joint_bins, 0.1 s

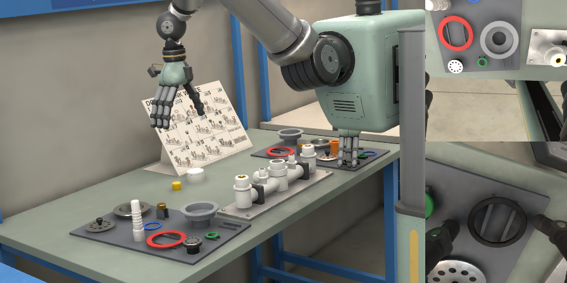R joints 94 76 -120 134 -70 -17 31, 320 -341 29, 0 0 -100, -40 92 0, 72, tips 0 -46 145, 23 102 130, 0 43 146, -23 102 130. L joints -14 137 23 124 -62 38 -121, 422 328 316, 0 0 -100, 0 -100 0, 126, tips 0 76 145, 23 -74 147, 0 -74 147, -23 -74 147. Torso joints 780. Base. Camera -712 1384 641, 67 -69 -25, -73 -68 -9

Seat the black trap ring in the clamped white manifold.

127 127 128 128 129 127 129 137 128 130 128 128 128 128 128 126 128 128 128 128 128 128 128 128 128 128 128 255 128 128 128 128 128 128 128 128 128 128 128 128 128 128 128 128
